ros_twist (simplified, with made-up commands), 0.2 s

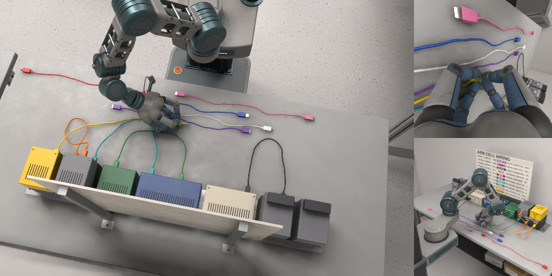R 452 -27 33, -1 71 -70, 71 50 50, 8, tips 0 -19 155, 10 0 151, 0 8 151, -20 0 156. Base. Camera 927 152 1248, -33 -5 -94, -17 98 1

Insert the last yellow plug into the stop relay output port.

twist: {linear: {x: 0.014, y: -0.027, z: 0.107}, angular: {x: 0.00, y: 0.00, z: -0.40}}
gripper: {position: 0.000}
thumb: {thumb_x: 0.000, thumb_y: 0.005, thumb_z: -0.002}
index: {index_x: -0.005, index_y: 0.000, index_z: -0.005}
middle: {middle_x: 0.000, middle_y: 0.000, middle_z: 0.000}
ring: {ring_x: 0.005, ring_y: 0.000, ring_z: -0.005}
cmd_vel: {linear: {x: 0.000, y: 0.000}, angular: {z: 0.00}}
